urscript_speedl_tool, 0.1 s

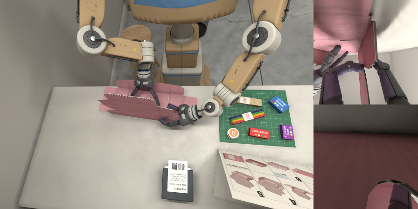R -176 758 283, -12 73 -67, 98 0 -18, 126, tips 0 -75 146, 0 74 147. L -82 724 188, -88 47 -3, 1 -5 -100, 0, tips 0 0 146, 0 -11 108. Base. Camera 1573, -14 93 34, 99 15 0

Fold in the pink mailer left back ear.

speedl(in_tool([0.000, 0.000, 0.000, 0.00, 0.00, 0.00]), a=5) # right
rq_move(16) # right
set_thumb([0.000, 0.000, 0.000]) # right
set_index([0.000, 0.000, 0.000]) # right
speedl(in_tool([0.004, -0.015, 0.003, 0.00, -0.03, 0.57]), a=5) # left
rq_move(255) # left
set_thumb([0.000, 0.000, 0.000]) # left
set_index([0.000, 0.000, 0.000]) # left
set_base([0.000, 0.000, 0.00])
